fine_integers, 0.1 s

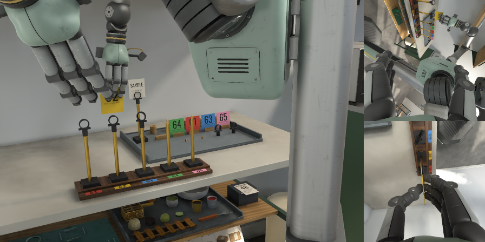R 481 -180 311, 9 13 -99, -68 74 3, 0, tips 0 -10 145, 23 4 147, 0 4 147, -23 4 146. L 206 367 495, 11 -88 -47, 24 -44 87, 126, tips 0 76 145, 23 -74 147, 0 -74 147, -23 -74 147. Base. Camera -89 827 527, 32 -91 -27, -95 -32 -3
48071,-17990,31065,-10859,28043,1333,0,0,-996,14497,2303,428,14671,0,415,14686,-2303,420,14648,20639,36709,49491,20380,3152,-375,12610,0,7572,14488,2303,-7403,14656,0,-7403,14656,-2303,-7402,14656,0,0,0

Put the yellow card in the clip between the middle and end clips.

48171,-17995,30801,-10982,28077,1695,0,0,83,14016,2303,-105,14446,0,-321,14394,-2303,-111,14450,20647,36691,49494,20386,3151,-375,12610,0,7574,14486,2303,-7410,14652,0,-7410,14652,-2303,-7410,14652,-2,-12,0
